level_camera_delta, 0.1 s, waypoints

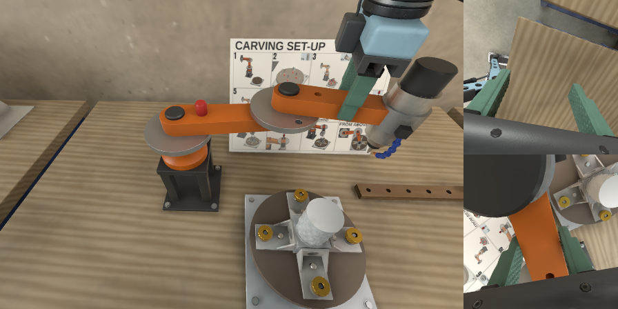R 179 191 268, 0 100 0, -27 0 -96, 43. L -484 262 57, 0 100 0, -6 0 100, 72. Base. Head 0 50. Camera 468, 0 77 64, 100 0 0

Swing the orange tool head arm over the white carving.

R487499476500534500490 L500499500500500500500 B500500500 E501500
